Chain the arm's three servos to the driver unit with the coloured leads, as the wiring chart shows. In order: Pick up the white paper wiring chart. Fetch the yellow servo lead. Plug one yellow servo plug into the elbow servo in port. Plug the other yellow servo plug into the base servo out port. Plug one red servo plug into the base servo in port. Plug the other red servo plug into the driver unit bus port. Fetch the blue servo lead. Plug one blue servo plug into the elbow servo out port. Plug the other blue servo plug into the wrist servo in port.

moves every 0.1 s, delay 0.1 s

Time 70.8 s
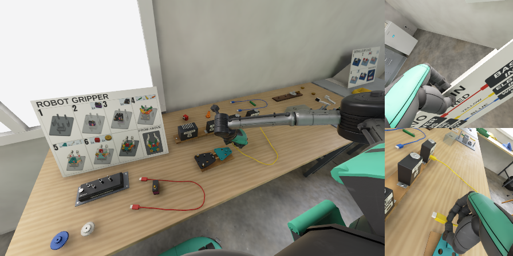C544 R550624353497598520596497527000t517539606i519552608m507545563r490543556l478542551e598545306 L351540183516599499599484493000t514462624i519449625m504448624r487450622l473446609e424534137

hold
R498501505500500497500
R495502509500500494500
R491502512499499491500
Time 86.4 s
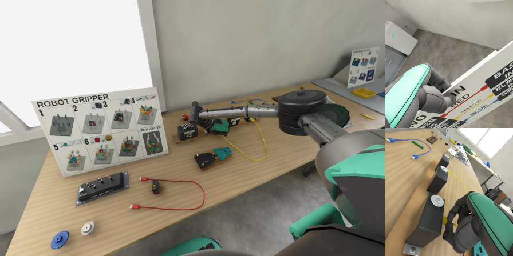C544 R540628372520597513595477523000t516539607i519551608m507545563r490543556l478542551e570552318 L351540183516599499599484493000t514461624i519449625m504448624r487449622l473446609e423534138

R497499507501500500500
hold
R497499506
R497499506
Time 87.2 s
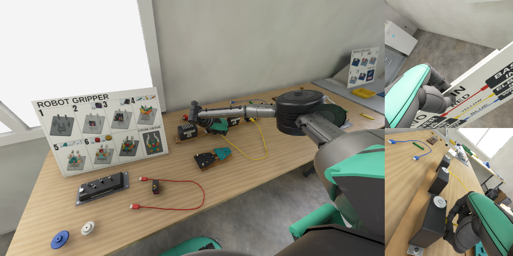C544 R539627374520597513595477522000t516540607i519551608m507545563r490543556l478542551e569552319 L351540183516599499599484493000t514461624i519449625m504448624r487449622l473446609e423534138

hold
R501501500t504517488i504483488m500500499
R502500498t503514491i503486491
Rt503512492i503488492
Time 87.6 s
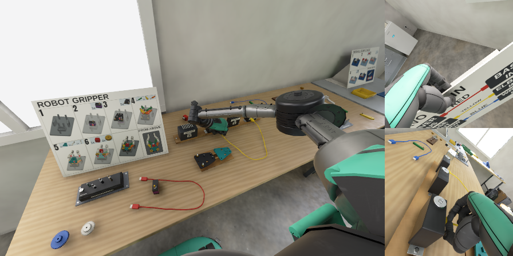C544 R540628373520597514595477523000t516539607i519551608m507545563r490543556l478542551e570552318 L351540183516599499599484493000t514461624i519449625m504448624r487449622l473446609e423534138

R500500500t502509494i502491494
Rt502509495
Rt502508495i502492495
hold
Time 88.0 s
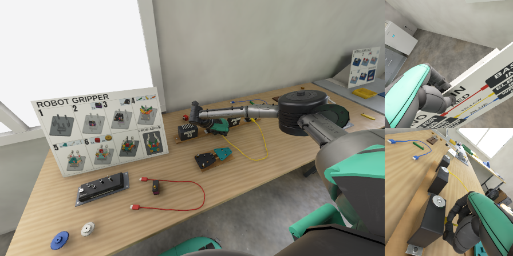C544 R540627372520597514595477523000t516539607i519551608m507545562r490543556l478542551e571552318 L351540183516599499599484493000t514461624i519449625m504448624r487449622l473446609e423534138

Rt502504497i501497497m500500502r500499502l500499501
Rt501496499i499507499m500499505r500498506l500499503
Rt501490500i498513500m499499510r500498505l501497506
Rt501489501i498514500m500499506r500498507l501498507
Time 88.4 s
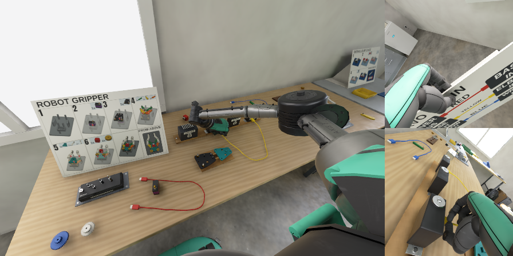C544 R540628372520597514595477523000t517538606i519554607m507544565r490541560l478541553e571552318 L351540183516599499599484493000t514461624i519449625m504448624r487449622l473446609e423534137

Rt501491501m500500503r500499505
R501500500t500497500m500500502
Rt500500499i500501500m500500504r500500502
R501498500i500499500
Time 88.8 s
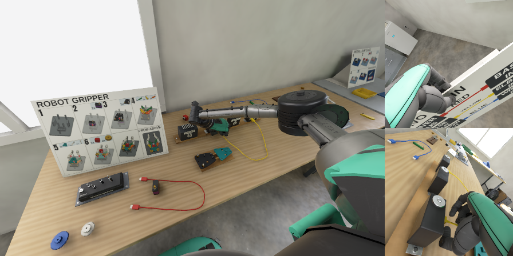C544 R540628372520597514595477523012t518528607i517566607m506543571r490540565l479539559e571552318 L351540183516599499599484493000t514461624i519449625m504448624r487449622l473446609e423534138

R501490499
R501481499
R501474498
R501473498
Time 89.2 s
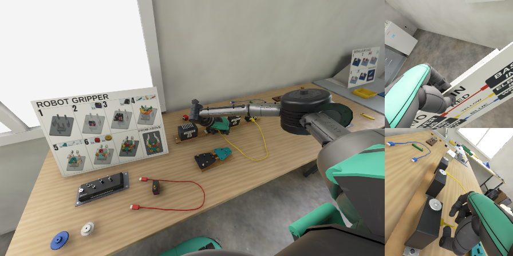C544 R541623372520597514595477523011t517528606i517566607m507543574r490540566l479539559e573549317 L351540183516599499599484493000t514461624i519449625m504448624r487449622l473446609e424534137

R500482499
hold
R500499500
hold
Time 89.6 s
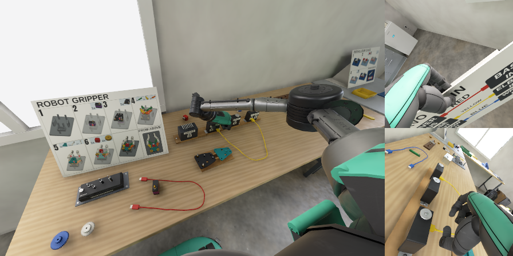C544 R540616372520597514595477523011t517528606i517565607m507543574r490540566l479539559e575548317 L351540183516599499599484493000t514461624i519449625m504448624r487449622l473446609e423534138

B499500501
B491501508
B477503522
B462505538
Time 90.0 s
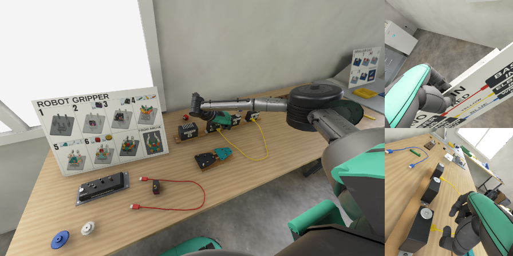C544 R541617371520597513595477523011t517528606i517565607m507543574r490540566l479539559e574548314 L351540183516599498598484493000t514461624i519449625m504448624r487449622l473446609e425534133

Lt502482493i501513495r501503499 B451505550
B444505556
B443505557
Li498510496r501504498 B449505552
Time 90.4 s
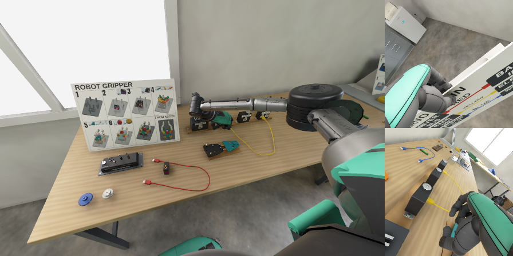C544 R541616372520597514595477523011t517528606i517565607m507543574r490540566l479539559e574548317 L351541183516599499598484493000t515462625i522449626m504448624r487449622l473446609e426534134

B460504542
B474503527
Lt500481492i499513494m500503499r500501499
Lt500481493i499515494
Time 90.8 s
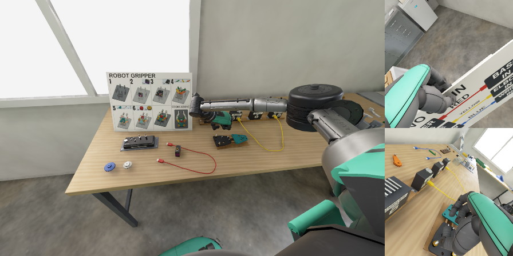C544 R540616372520597514595477522011t517528606i517565607m507543574r490540566l479539559e574548319 L351540183515599500599485493000t515461624i521447626m504449624r488451621l473446609e423535139

hold
Li498513495
hold
hold
